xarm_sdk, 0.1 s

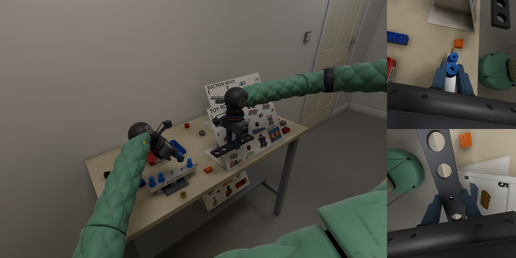R 645 -51 147, 0 0 -100, 100 -8 0, 39. L 755 157 132, -9 -64 -76, -99 14 0, 19. Base. Camera 183 506 660, 68 -52 -52, -63 -77 -6
right.set_servo_cartesian([644.6, -51.1, 147.2, 180.0, 0.0, 85.6])
right.set_gripper_position(305)
left.set_servo_cartesian([755.0, 156.9, 131.5, 179.9, -40.6, -97.9])
left.set_gripper_position(148)
base.move(0.0, 0.0, 0.0)

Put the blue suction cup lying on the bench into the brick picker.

right.set_servo_cartesian([644.7, -51.1, 147.3, 180.0, 0.0, 85.6])
right.set_gripper_position(0)
left.set_servo_cartesian([748.2, 159.8, 115.7, 180.0, -39.4, -94.8])
left.set_gripper_position(1)
base.move(0.1, 0.1, 0.0)
